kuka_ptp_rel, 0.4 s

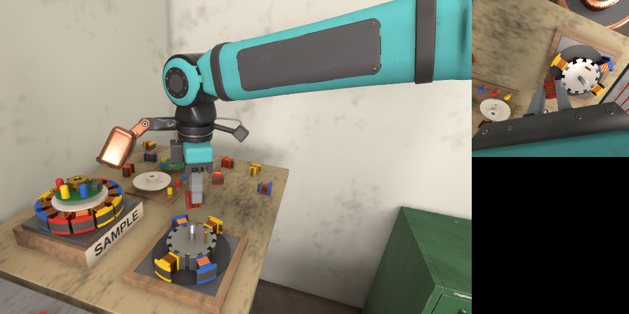R joints -1 -11 117 0 75 -48, 531 8 106, 0 0 -100, -76 65 0, 20. Base. Camera 215 364 408, 49 -77 -42, -83 -56 6

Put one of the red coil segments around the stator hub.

PTP_REL {A1 -6.29, A2 0.46, A3 -0.54, A4 0.27, A5 0.44, A6 17.94}
GRIP(0.2)
